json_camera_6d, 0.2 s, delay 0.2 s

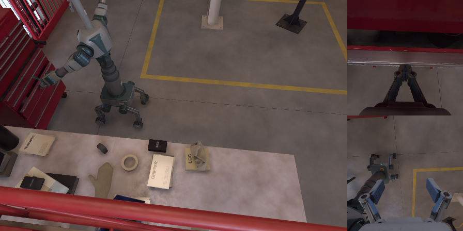R -894 -975 1984, 1 54 84, 12 -84 53, 96. L -1307 -278 2162, -67 33 67, 12 -84 53, 0. Base. Camera 1727, -1 -54 -84
{"right": {"position": [-0.894, -0.975, 1.984], "rotation": [-0.993, -0.095, 0.070, 0.118, -0.838, 0.533], "gripper": 0.096}, "left": {"position": [-1.307, -0.278, 2.162], "rotation": [-0.733, -0.434, -0.524, 0.119, -0.840, 0.529], "gripper": 0.000}, "base": [0.000, 0.000, 0.000]}

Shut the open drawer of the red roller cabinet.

{"right": {"position": [-0.894, -0.975, 1.984], "rotation": [-0.993, -0.095, 0.071, 0.118, -0.838, 0.533], "gripper": 0.096}, "left": {"position": [-1.315, -0.279, 2.162], "rotation": [-0.733, -0.434, -0.524, 0.119, -0.840, 0.529], "gripper": 0.000}, "base": [0.000, 0.000, 0.000]}
